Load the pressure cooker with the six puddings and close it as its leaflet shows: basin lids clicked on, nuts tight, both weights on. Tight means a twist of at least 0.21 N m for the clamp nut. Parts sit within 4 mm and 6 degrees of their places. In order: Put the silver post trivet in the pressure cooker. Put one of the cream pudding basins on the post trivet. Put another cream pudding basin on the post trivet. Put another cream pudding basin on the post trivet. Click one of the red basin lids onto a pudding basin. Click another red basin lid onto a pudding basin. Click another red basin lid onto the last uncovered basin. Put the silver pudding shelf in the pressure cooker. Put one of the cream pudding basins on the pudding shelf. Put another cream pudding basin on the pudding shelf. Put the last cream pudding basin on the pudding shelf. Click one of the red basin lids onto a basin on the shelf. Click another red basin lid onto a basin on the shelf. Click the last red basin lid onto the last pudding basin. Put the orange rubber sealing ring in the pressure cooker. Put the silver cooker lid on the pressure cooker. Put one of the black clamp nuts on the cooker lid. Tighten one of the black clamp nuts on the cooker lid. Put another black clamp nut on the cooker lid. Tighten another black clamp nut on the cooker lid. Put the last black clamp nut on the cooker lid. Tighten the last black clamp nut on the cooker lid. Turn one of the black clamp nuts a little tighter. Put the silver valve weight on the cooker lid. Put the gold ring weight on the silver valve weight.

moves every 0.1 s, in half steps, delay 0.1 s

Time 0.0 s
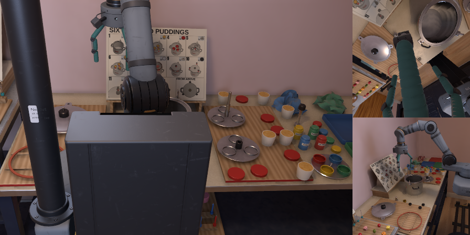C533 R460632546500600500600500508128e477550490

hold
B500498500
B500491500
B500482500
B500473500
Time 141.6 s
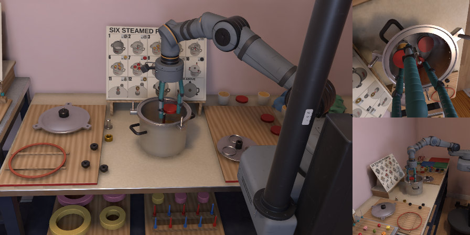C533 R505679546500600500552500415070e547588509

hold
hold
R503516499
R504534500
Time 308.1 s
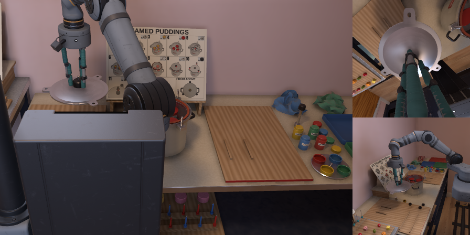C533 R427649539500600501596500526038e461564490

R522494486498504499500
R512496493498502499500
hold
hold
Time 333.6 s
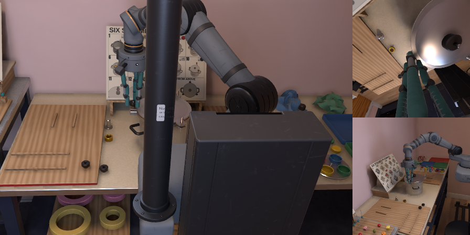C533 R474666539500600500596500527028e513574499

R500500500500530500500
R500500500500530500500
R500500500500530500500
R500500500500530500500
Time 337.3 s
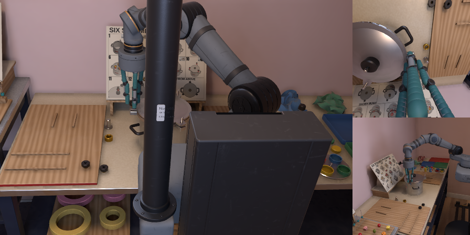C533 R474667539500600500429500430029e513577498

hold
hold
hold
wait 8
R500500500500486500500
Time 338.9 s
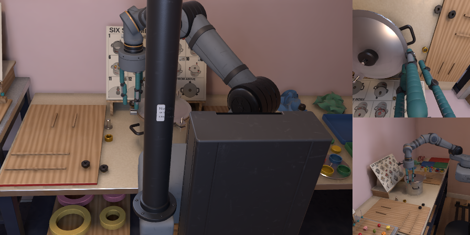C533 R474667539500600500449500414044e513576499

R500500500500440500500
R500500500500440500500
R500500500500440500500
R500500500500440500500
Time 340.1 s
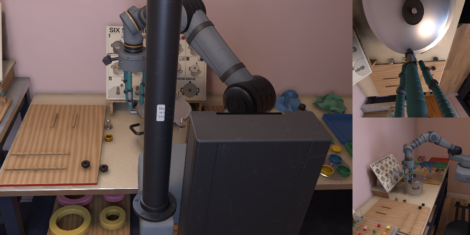C533 R474667539500600500576500435044e512573499

R500500500500442500500
R500500500500442500500
R500500500500440500500
R500500500500440500500
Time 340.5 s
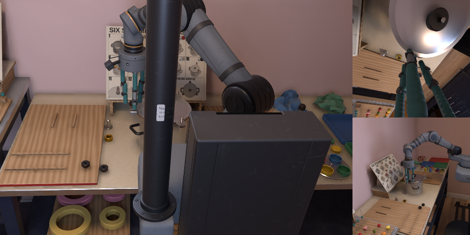C533 R474667539500600500597500475044e512572499

R500500500500440500500
R500500500500440500500
R500500500500440500500
R500500500501440498500
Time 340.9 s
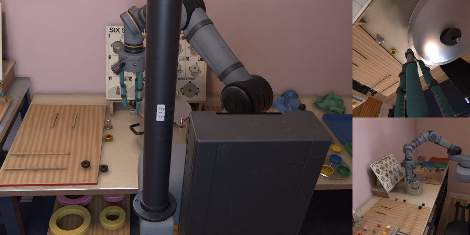C533 R474667539499600500598500522044e512571499

R500500500501440498500
R500500500500440500500
R500500500500454500500
R500500500500478500500
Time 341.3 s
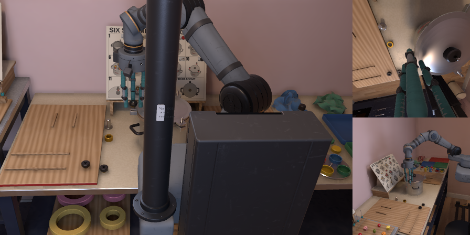C533 R474667539500600501577500563044e511570499

hold
hold
hold
hold
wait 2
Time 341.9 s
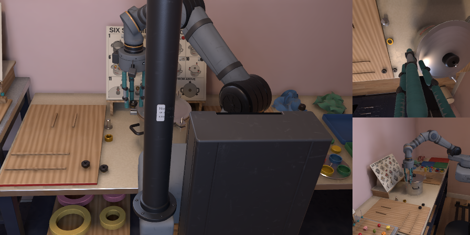C533 R474667539500600501571500570044e511570499

R500500500500500500460
R500500500500500500460
R500500500500500500460
R500500500500500500462
hold
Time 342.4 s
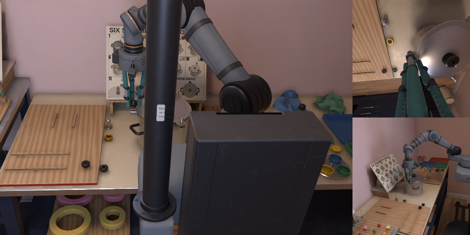C533 R474667539500600501571500570029e511570499

hold
hold
hold
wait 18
R500500500500518500500
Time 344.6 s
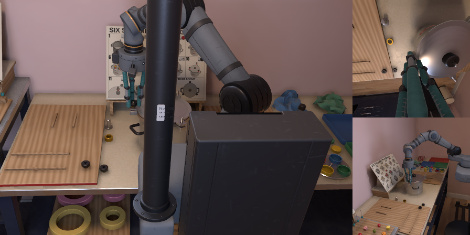C533 R474667539500600501571500570028e511570499

R500500500500550500500
R500500500500572500500
R500500500500578500500
R500500500500578500500
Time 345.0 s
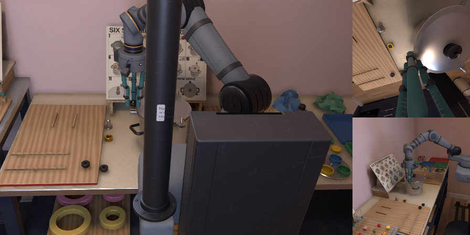C533 R474667539500600501590500544028e511570499

R500500500500578500500
R500500500500576500500
R500500500500576500500
R500500500500578500500
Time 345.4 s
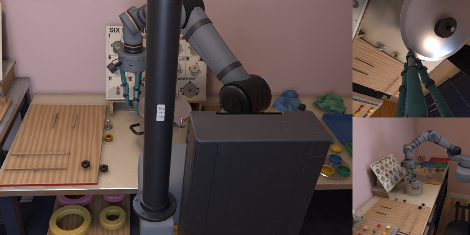C533 R474667539500600501599500486028e511570499

R500500500500578500500
R500500500500578500500
R500500500500578500500
R500500500500578500500
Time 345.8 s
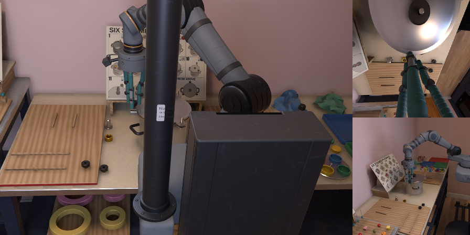C533 R474667539501600500574500432028e511570499

R500500500500578500500
R500500500500578500500
R500500500500578500500
R500500500500578500500
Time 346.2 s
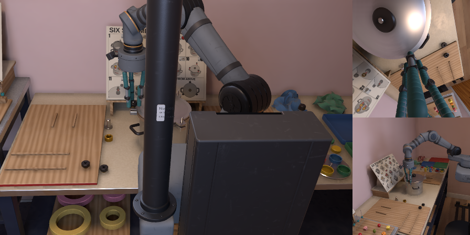C533 R474667539501600500523500403028e511571499

R500500500500576500500
R500500500502576501500
R500500500502578501500
R500500500500578500500
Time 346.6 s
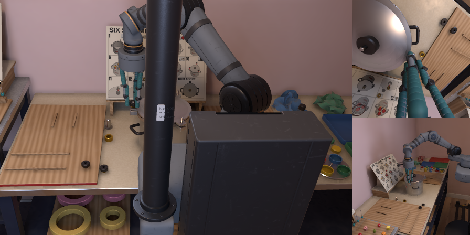C533 R474667539500600500464500407028e511571499

R500500500500560500500
R500500500500528500500
hold
hold
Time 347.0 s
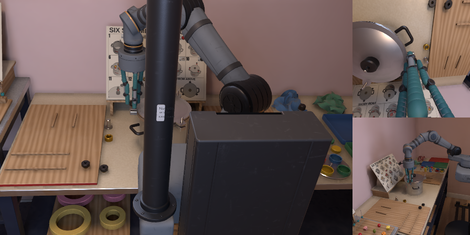C533 R474667539500600500429500430028e511571499

R500500500500500500516
hold
hold
hold
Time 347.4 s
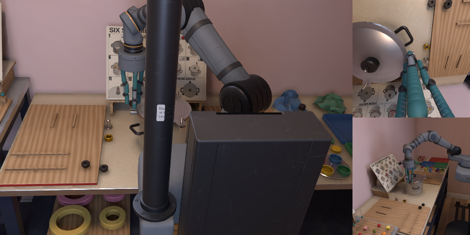C533 R474667539500600500429500430035e511571499

hold
hold
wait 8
R500500500500486500500
R500500500500462500500
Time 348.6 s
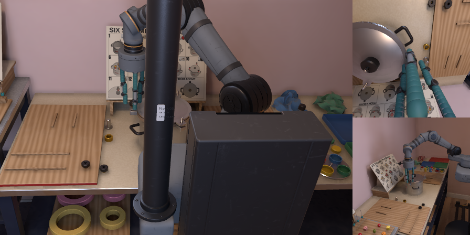C533 R474667539500600500429500430044e511571499

R500500500500444500500
R500500500500440500500
R500500500500440500500
R500500500500440500500
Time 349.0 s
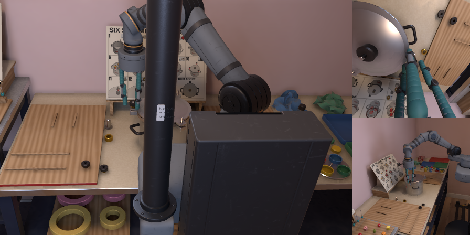C533 R474667539500600500459500409044e511570499

R500500500500440500500
R500500500500440500500
R500500500500440500500
R500500500500440500500
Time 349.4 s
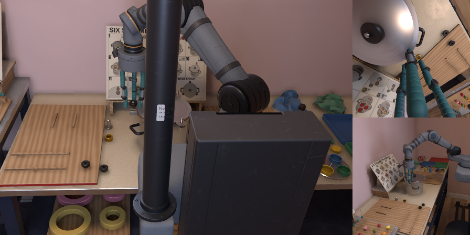C533 R474667539500600500504500400044e510570499

R500500500500440500500
R500500500500440500500
R500500500500440500500
R500500500500440500500
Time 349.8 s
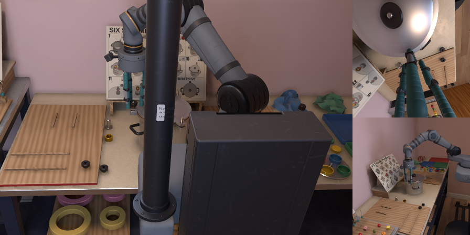C533 R474667539500600500549500413044e510569499

R500500500500440500500
R500500500500440500500
R500500500500440500500
R500500500500440500500
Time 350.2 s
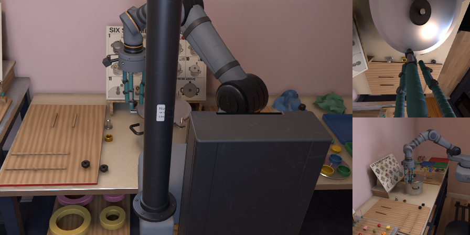C533 R474667539500600501583500444044e510569499

R500500500500442500500
R500500500500442500500
R500500500500440500500
R500500500500440500500
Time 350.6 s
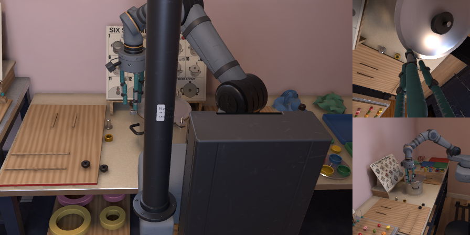C533 R474667539500600501599500487044e510568499

R499500502500440500500
R499500502500440500500
R500500500500440500500
R501500498500440500500
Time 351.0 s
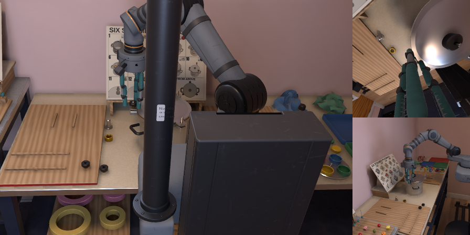C533 R474667539499600501595500533044e510568499

R501500498501440498500
R500500500501454498500
R500500500500478500500
hold
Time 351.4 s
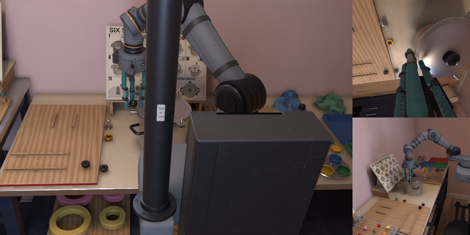C533 R474667539500600501573499569044e510567499

hold
hold
hold
R499500502
hold
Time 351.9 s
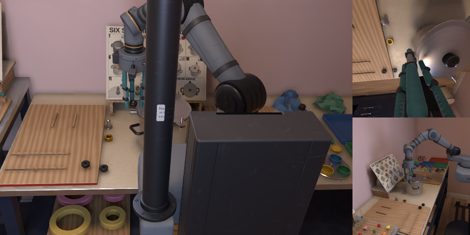C533 R474667539499600501571500570044e510567499

R500500500
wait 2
R500500500500500500460
R500500500500500500460
R500500500500500500460
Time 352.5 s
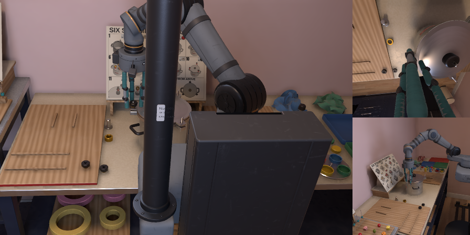C533 R474667539500600501571500570044e510567499

R500500500500500500461
hold
hold
hold
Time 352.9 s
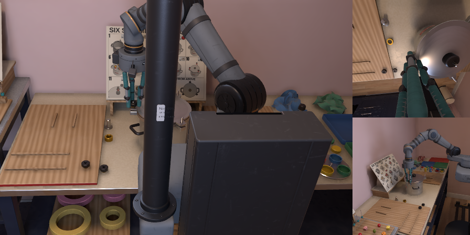C533 R474667539500600501571500570028e510567499

hold
hold
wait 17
R500500500500508500500
R500500500500520500500
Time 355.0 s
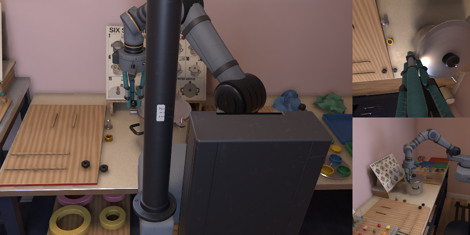C533 R474667539500600501571500570028e510567499

R500500500500528500500
R500500500500524500500
hold
hold
